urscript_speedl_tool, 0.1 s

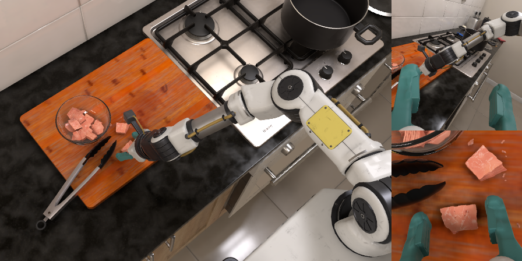R -81 1096 485, -51 80 31, 51 0 86, 57. L -122 788 103, 37 7 93, 93 -9 -36, 72. Camera 1138, 8 89 44, 100 -9 0

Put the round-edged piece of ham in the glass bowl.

speedl(in_tool([-0.008, -0.003, 0.015, 0.00, 0.00, 0.00]), a=5) # right
rq_move(177) # right
speedl(in_tool([0.000, 0.000, 0.000, 0.00, 0.00, 0.00]), a=5) # left
rq_move(0) # left
